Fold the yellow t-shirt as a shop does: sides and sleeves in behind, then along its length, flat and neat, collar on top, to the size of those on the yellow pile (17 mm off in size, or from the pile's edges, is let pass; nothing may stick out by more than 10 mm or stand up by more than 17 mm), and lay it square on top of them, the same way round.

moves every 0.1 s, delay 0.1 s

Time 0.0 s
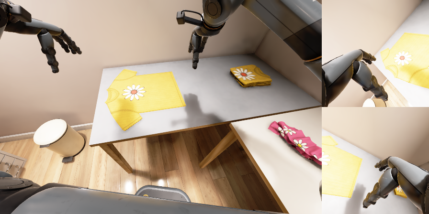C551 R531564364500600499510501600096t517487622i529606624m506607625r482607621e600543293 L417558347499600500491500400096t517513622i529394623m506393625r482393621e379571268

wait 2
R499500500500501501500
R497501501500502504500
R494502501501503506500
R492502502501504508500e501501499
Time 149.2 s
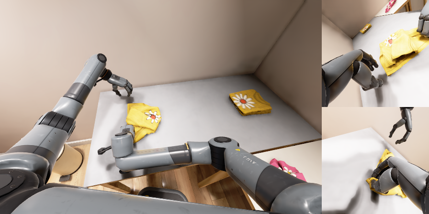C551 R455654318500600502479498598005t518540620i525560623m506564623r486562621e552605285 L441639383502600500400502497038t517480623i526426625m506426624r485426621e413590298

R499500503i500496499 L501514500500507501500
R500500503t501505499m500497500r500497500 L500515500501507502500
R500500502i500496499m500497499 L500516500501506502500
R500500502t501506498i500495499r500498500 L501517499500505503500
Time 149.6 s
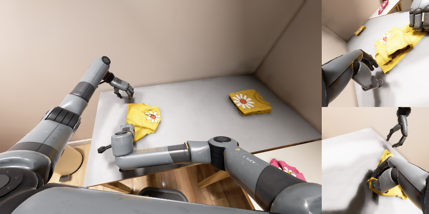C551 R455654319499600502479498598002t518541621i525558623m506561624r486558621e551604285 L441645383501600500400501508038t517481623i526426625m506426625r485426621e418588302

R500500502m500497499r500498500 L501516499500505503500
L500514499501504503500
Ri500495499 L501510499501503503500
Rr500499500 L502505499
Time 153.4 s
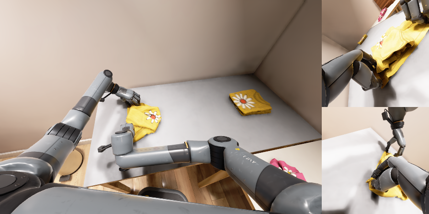C551 R454654320499600502479498598000t518541622i524557624m506558624r487553621e551604285 L453654377521597510403519516038t517480623i526426625m506426625r485426621e417598294

L499500497503515499500
L499500497502514500500
L499500497502512500500
L499500498501510500500
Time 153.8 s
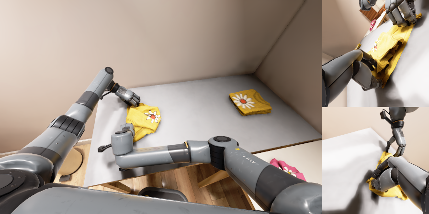C551 R454654320499600502479498598000t518541622i524557624m506558624r487553621e551604285 L452654376524597509409519538038t517480623i526426625m506426625r485426621e420594299

L499500499501508499500
L499500499501506500500
L500500499
L500500500499500501500
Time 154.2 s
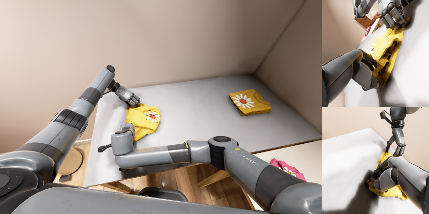C551 R454654320499600502479498598000t518541622i524557624m506558624r487553621e551604285 L452654375526596508415519549038t517480623i526426625m506426625r485426621e422591302

L500501501499497501500
L501501501499496501500
L501500501498495501500
L501500502497493502500
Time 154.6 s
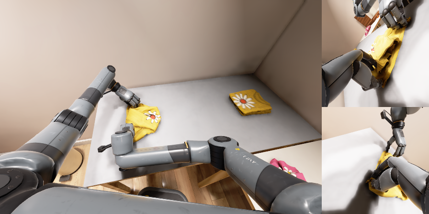C551 R454654320499600502479498598000t518541622i524557624m506558624r487553621e551604285 L452654375524597507414518547038t517480623i526426625m506426625r485426621e422592302

L501500502497491503500
L502500502497490503500
L502500503496488503500
L502500503496487503500
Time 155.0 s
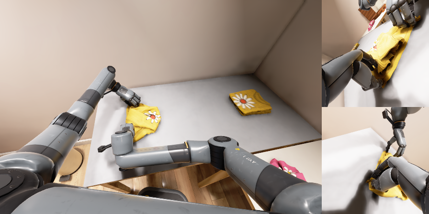C551 R454654320499600502479498598000t518541622i524557624m506558624r487553621e551604285 L452654376520598506408517535038t517480623i526426625m506426625r485426621e421593300

L501500503498491502500
L500500501499496500500
hold
L500501500500500500500
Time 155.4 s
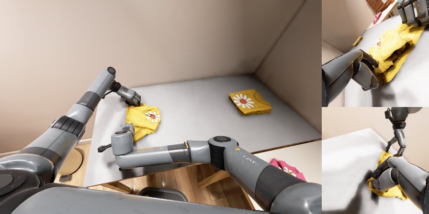C551 R454654320499600502479498598000t518541622i524557624m506558624r487553621e551604285 L453654377516599505404515522038t517480623i526426625m506426625r485426621e420595298

hold
L501501500499498502500
L502501501498496505500
L502501502498494507500
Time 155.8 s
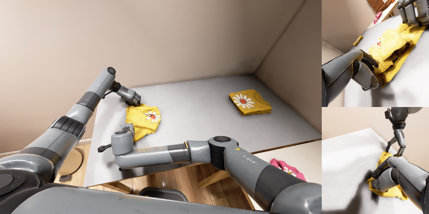C551 R454654320499600502479498598000t518541622i524557624m506558624r487553621e551604285 L453654377515599504403514520038t517480623i526426625m506426625r485426621e420595298

L502501502498493507500
L501502502497493507500
L501502502497493507500t500499500i500501500m500502500r500501500
L503501502498496505500t500496500i500502500r501506500
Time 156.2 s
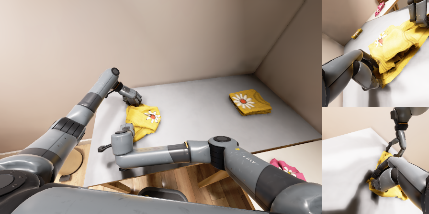C551 R454654320499600502479498598000t518541622i524557624m506558624r487553621e551604285 L453655377504600501401504510038t517480623i526426625m506426625r485426621e420596297

L503501500t501490499i500506499m500503499
L502500500t501484497i499509499m500505499r500505500
L502500500t501485497i499509499m500505499r500503500
L502500500t501489497i499507498m500505499r500504500
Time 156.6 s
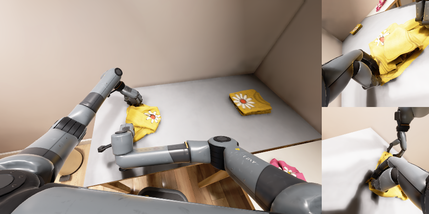C551 R454654320499600502479498598000t518541622i524557624m506558624r487553621e551604285 L454655378500600500400500507025t517472623i526431624m506429624r485431621e420596297

L502500500t500493499i500505499m500505500r500504500
L502500500i500504499m500504499r500504500
L503500500t500497500i500503500m500503500r500503500
L503500500t500496499i500504500m500504500r500504500
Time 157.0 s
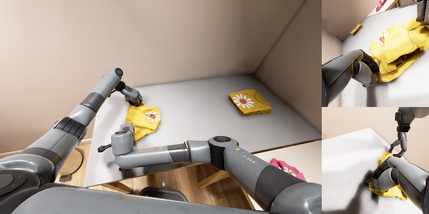C551 R454654320499600502479498598000t518541622i524557624m506558624r487553621e551604285 L455655378500600500400500507007t518461620i525439623m506435624r486436621e420596297

L502500500r500504500
L502500500t500496499i500504500m500504500r500504500
L503500499t500496499m500503499r500503500
L503500499i500504499m500503499r500503500
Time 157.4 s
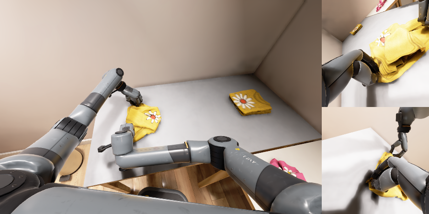C551 R454654320499600502479498598000t518541622i524557624m506558624r487553621e551604285 L456655378500600500400500507001t518458620i525442623m506439624r486440621e421596297

L502500500t501496499i500504499m500503500
L502500500t501496499i500505499m500502500r500502500
L502500500t501495499m500502500
Lr500502500
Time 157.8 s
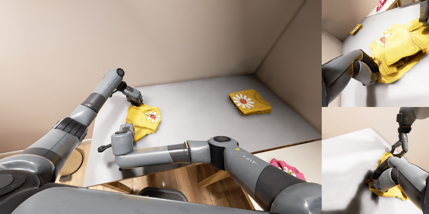C551 R454654320499600502479498598000t518541622i524557624m506558624r487553621e551604285 L457655378500600500400500507000t517457620i524443624m506442623r487443621e421597297

L501500500t501494499i500506498m500502500r500502500
Lt501494498m500502500r500502500
Lr500502500
Lt501494498i499507498m500502500
hold
Lr500501500
Lt502493498i499508497m500502499r500501500
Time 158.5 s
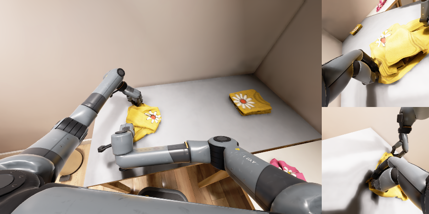C551 R454654320499600502479498598000t518541622i524557624m506558624r487553621e551604285 L457655378500600500400500507000t516455621i524444624m506445623r487447621e421597297

R500500500 L500499500
R499495500 L498495500r500501500
R499491501 L497490499r500501500
R498488501 L496488499
R499488501 L496488499m500502499
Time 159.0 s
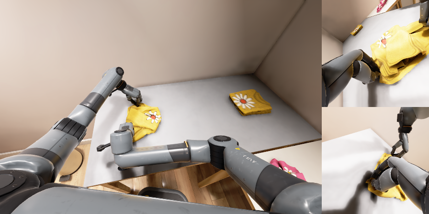C551 R454652320499600502479498598000t518541622i524557624m506558624r487553621e551604285 L457652377500600500400500507000t517454621i524446623m506446623r487448621e420597297

R499488500 L496489499
R499488501 L497489499t500508503i500496501m500498501
R498488501 L497488499t500504503i500501501m500502501r500504500
R498488501 L497488499r500501500
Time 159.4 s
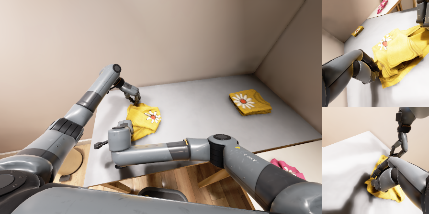C551 R454646320499600502479498598000t518541622i524557624m506558624r487553621e550603286 L455648377500600500400500507000t516456622i524444624m506445624r487448621e418596296

R499488500e499495505 L497488499m500504501r500499500
R499490500 L497490500t501497499m500501500r500498500
R500495501 L498494500t502491497i500505498m500502499
Lt502485495i499508497m500504498
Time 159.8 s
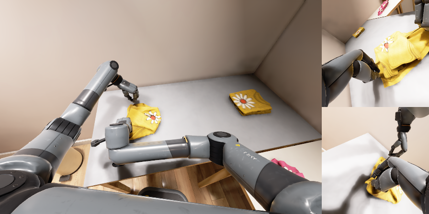C551 R453642321499600502479498598000t518541622i524557624m506558624r487553621e550601288 L454643377500600500400500507000t516458624i524446625m506448625r487449621e416595296

Lt501494498i500504499m500502499
Lt501497500i500502500m500501500
R500501499501500500500 L498498499500499498500t501498499m500500499
R501504498503500501500 L493494497500498495500t501501500i500500499m500498500r500497500
R501507497504500501500 L488491495500497493500t500505500i500498500m500496500r500495500
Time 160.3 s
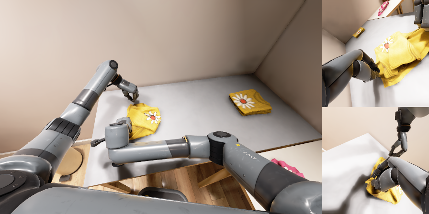C551 R453642320499600502479498598000t518541622i524557624m506558624r487553621e550601288 L453642377501600500400501506000t517457624i524446625m506448625r487449621e416595295

R501508496505500501500 L487491493500496492500t500510500i501493500m500492500r499492500
R501508496505500501500 L488493492499496491500t500506500i500497500m500496500r500495500
R501508497505500501500 L489494492499496491500t500508500i501493500m500493500r499493500
R502507498505500501500 L490496492500496492500t500503500i500497500m500497500r500497500
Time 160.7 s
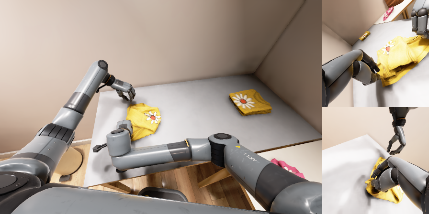C551 R454645319498600509479491597000t517541622i524557624m506558624r487553621e551603287 L449639374513599500401513501006t517464623i525442625m506441624r486442621e412597291

R502508497505500501500 L491497491500496492500t500506500i501494500m500494500r499494500
R501508497505500501500 L491499489500496492500i500497500m500497500r500497500
R501508497505500501500 L492500489501496492500t500506500i501494500m500495500r499494500
R502508497505500501500 L492501488501496492500i500497500r500497500
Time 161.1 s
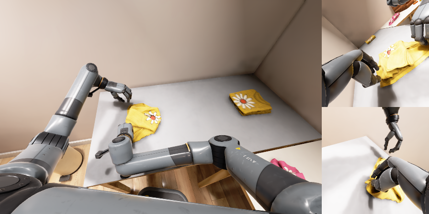C551 R454648319496599517479483596000t517541622i524557624m506558624r487553621e552604285 L445637370525597501403525495017t517470623i525436625m506436624r486436621e408600284

R502508497505500501500 L493502486501496492500t500505500i500495500m500495500r500495500
R501506498504500501500 L494503485501496492500
L494504483501497491500t500504500i500496500m500496500r500496500
R500501499501500500500 L494505482501497491500t500504500i500496500m500497500r500496500
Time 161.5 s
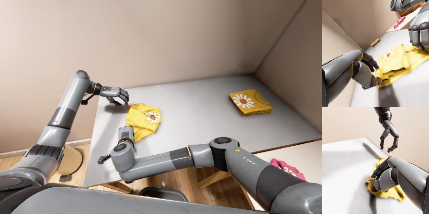C551 R454652318495597523479476595000t517541622i524557624m506557624r487553621e553605284 L442638364536593505407536489028t516475623i526431625m506431624r485431621e405605276

L495506481500496492500t500504500i500496500m500496500r500496500
L496507480500496492500t500504500i500496500m500496500r500496500
L497508478501497492500t500503500
L497509477502497492500t500504500i500497500m500497500r500497500
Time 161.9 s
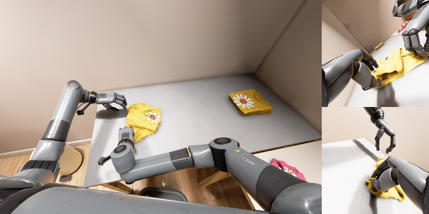C551 R454652317495597524479475595000t517541622i524557624m506557624r487553621e553605284 L441640356547588509413548484036t516480623i526427625m506426624r485426621e405609265

L497511477501496492500
L498510481501497493500r500498500
L500505490i500499500m500499500
hold
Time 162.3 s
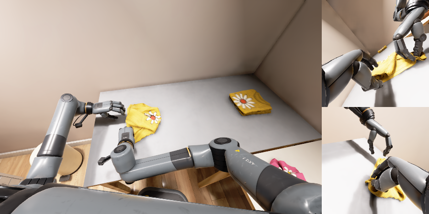C551 R454652318495597524479475595000t517541622i524557624m506557624r487553621e553605284 L440644347556582513420557482043t516483623i526424625m506424624r485423621e406614254

hold
hold
L506503503500503500500
L512507507500505500500
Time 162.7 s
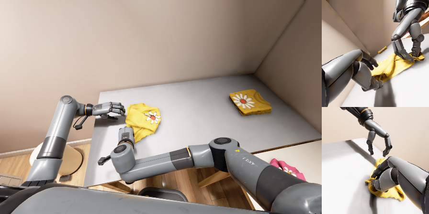C551 R454652317495597524479475595000t517541622i524557624m506557624r487553621e553605284 L440644346556581513421558482044t516483623i526423625m506423624r485423621e406614253

L514508508499506501500
R501500501 L514507507499506502500
L513504505500505501500
L513503504500504501500
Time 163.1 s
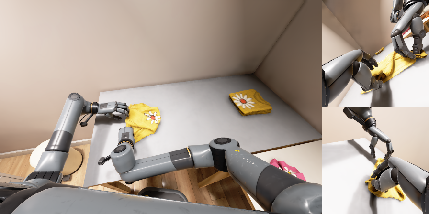C551 R454652317495597524479475595000t517541622i524557624m506557624r487553621e553605284 L445648349556582508419557488044t516483623i526423625m506423624r485423621e408613260

L513502502500503501500
L512500502500503501500t501500500i500501500m500501500r500501500
L511500501500503502500
L511500500m500499500
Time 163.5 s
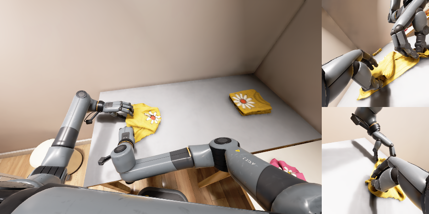C551 R455652318495597524479475595000t517541622i524557624m506557624r487553621e553605284 L451649350556583505418556492043t516483623i526423625m506423624r485423621e410613264

L510500500500501501500t500499500m500501500
L508500500500500501500t500498500i500501500r500501500
L507499500500500502500t500496500i500503500r501506500
L506499500t500498500i500502500m500502500r500502500
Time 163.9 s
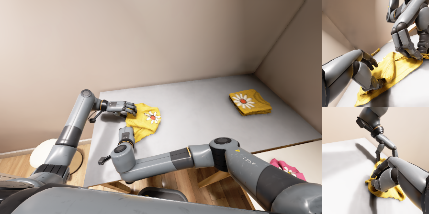C551 R455652318495597524479475595000t517541622i524557624m506557624r487553621e553605284 L455649351554584504416554494042t517483623i526424625m506424624r485424621e411614264

L505499500500500501500t500497500i500502500m500501500r500505500
L505499500500500501500t500492499i500504499m500503500r500504500
Lt499500500i500500499m500501500r500499500
Lt500502500i500499500
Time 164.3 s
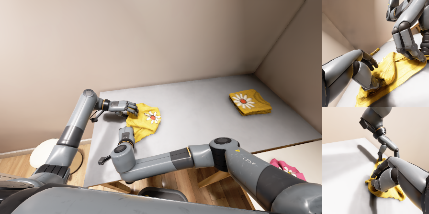C551 R455652318495597524479475595000t517541622i524557624m506557624r487553621e553605284 L457648351552585504415552494035t517479623i526427625m506426624r485429621e411614264

hold
hold
L500500500500500501500t500500501r500501500
L501500500500500504500t500498500i500501500r500504500
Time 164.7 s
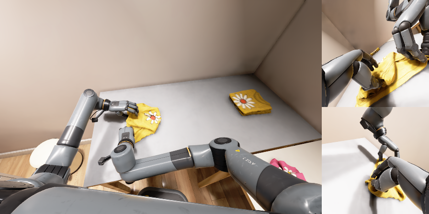C551 R455652318495597524479475595000t517541622i524557624m506557624r487553621e553605284 L457648351552585504415552494037t517480623i526426625m506427624r485427621e411614264

L503501500500500506500t500493499i500503500m500502500r500505500
L503502501500500507500t500499500i500501500m500500501r500502500
L502502501499500507500t500495499i500502500m500501500r500502500
L502501500500500505500t500500501m500502500
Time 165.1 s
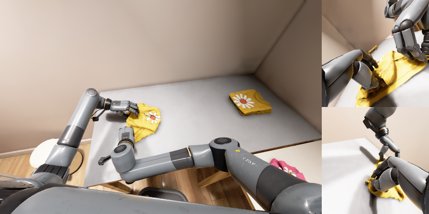C551 R455652318495597524479475595000t517541622i524557624m506557624r487553621e553605284 L458649351546589503411546494032t517476623i526428625m506427625r485431621e411614264

L501500500500500503500t500499500m500502500r500503500
L501500499t500493499i500504499m500503499
Lt501486497i499508499m500505499r500503500
Lt501485496i499509498
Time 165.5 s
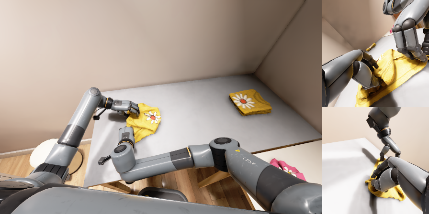C551 R455652318495597524479475595000t517541622i524557624m506557624r487553621e553605284 L458649351541591503409541494029t517475623i526430624m506429625r486433621e410613265

L500500500m500504499r500502500
Lt500494498i500505499m500504499r500503500
L499500500
Lt500498500m500503500r500503500
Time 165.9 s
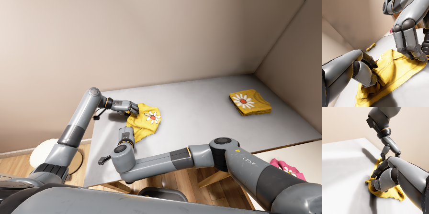C551 R455652318495597524479475595000t517541622i524557624m506557624r487553621e553605284 L458649351541591503409541494007t518460620i525439622m506435623r486436621e410613265

L498500500t500497500i500502500m500502500r500503500
Li500502500m500502500
L498500500t500497500i500503500m500502500r500502500
L498499500t500497499m500503500r500502500
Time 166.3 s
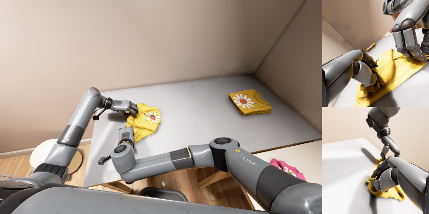C551 R455652318495597524479475595000t517541622i524557624m506557624r487553621e553605284 L458649351541591503409541494002t518458620i525441623m506438623r486439621e410613265

L498499500500500499500t500496499i500504499r500502500
L498499500500500498500t501495499i500505499m500503500r500503500
L498500499500500498500
Lm500503499
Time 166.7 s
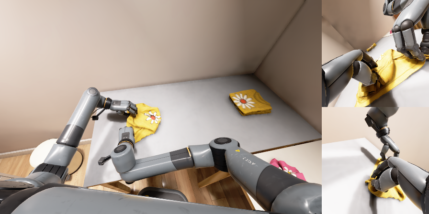C551 R455652318495597524479475595000t517541622i524557624m506557624r487553621e553605284 L457649351542591503410542494001t518458620i525441623m506440623r486442621e410613265

L500499500t500494498i500506498m500503499r500502500
Lt500493498m500503499
Lm500503499
L500498500
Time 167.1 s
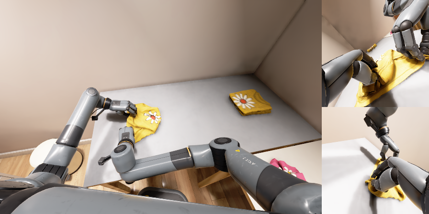C551 R455652318495597524479475595000t517541622i524557624m506557624r487553621e553605284 L457649351543590503410543494001t518458621i525441624m506441624r487444621e410613264

L500496500500499500500i499507498m500504499r500501500
L500494500
L500493499500499500500t501493497
L500490499500499501500t501492497i499507498r500501500
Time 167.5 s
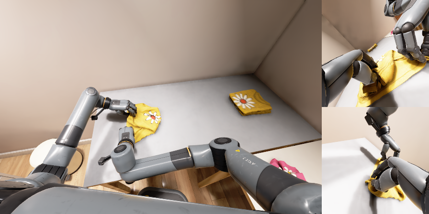C551 R455652318495597524479475595000t517541622i524557624m506557624r487553621e553605284 L457648351543590503410543493000t518458621i525441624m506441624r487445621e410613264

L499488499500498501500
L499486499500498501500
L499484499500498501500i499507498m500504499
L499482499500498501500t501491497
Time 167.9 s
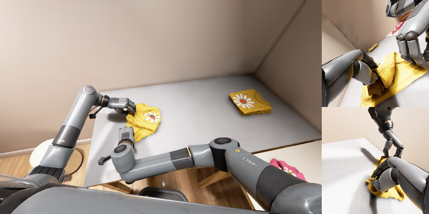C551 R455652318495597524479475595000t517541622i524557624m506557624r487553621e553605284 L456643351542591504410542491000t518458621i525442624m506442624r487446621e408613263

L500481499500497501500i499508497
L500479499499497502500r500501500
L499479500499497502500
L499487500
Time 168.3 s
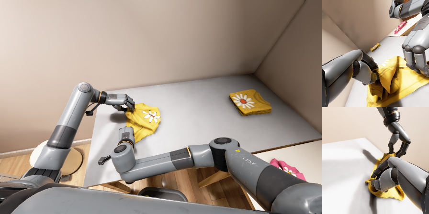C551 R455652318495597524479475595000t517541622i524557624m506557624r487553621e553605284 L456634350539592506409540487000t518459622i524442624m506442624r487446621e406612262

hold
hold
hold
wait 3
R500498499 L500497500
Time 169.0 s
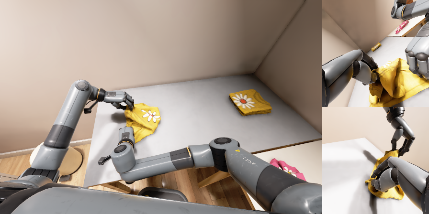C551 R455652318495597524479475595000t517541622i524557624m506557624r487553621e553605284 L455631350539592506409539485000t518459622i524442624m506442624r487447621e405611262

R502492498499499500500 L498485502500499500500
R503484496497498499500e506495506 L496473503500497500500
R505480496497497499500e507493507 L496468503500496500500
R506479497497497499500e509494506 L496468503500497500500
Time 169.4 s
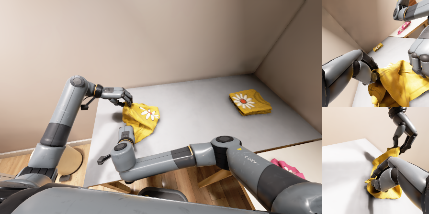C551 R455647316495597522477478595000t517541622i524557624m506557624r487553621e554604285 L454623351538592507410539482000t518459622i524442624m506442624r487447621e404610263

R507479498497497499500e510494505 L496469504500497500500
R508478499497496499500e510494506 L496470504500496500500
R510477500497496499500e511493506 L496470504500496500500m500504498
R510476501498497499500e511493505 L496471505500496500500
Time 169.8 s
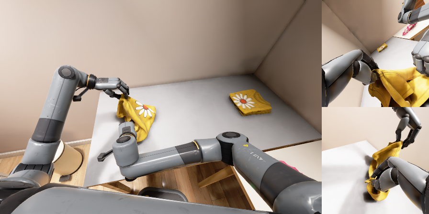C551 R459638316495598517472482594000t517541622i524557624m506557624r487553621e559601288 L453610353538592509411539477000t517459622i524442624m506442624r487447621e402607265

R510476501498497500500e511493505 L496472505500496500500
R511476501499496500500 L497472505500496500500
R512475502499496499500 L497473505500496500500
R513475503499496499500 L497474505500496500500
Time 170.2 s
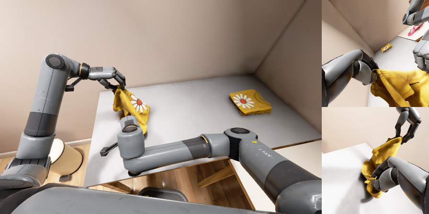C551 R464627316495599515467484593000t517541622i524557624m506557624r487553621e564598290 L451597356537592512412539472000t517459622i524442624m506442624r487447621e400604269

R513474504500496500500 L496474506500496500500
R514471505500496500500 L496474506500496500500
R517469508500495500500e518486505 L497475506500496500500
R520468511500495500500e522483505 L497475506500495500500
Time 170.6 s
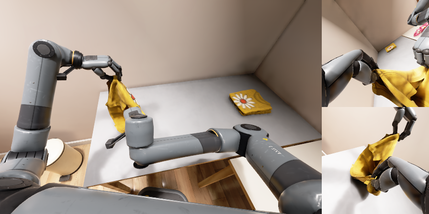C551 R470615318494599514461485591000t517541622i524557624m506557624r487553621e570595292 L449586358536592514414539467000t517459622i524442624m506442624r487447621e398600273

R522467514500494500500 L497475507500495500500
R523466516501494501500 L497476507500495500500
R524465518501494501500 L496476508501495500500
R524465519501495500500 L496476508501495500500
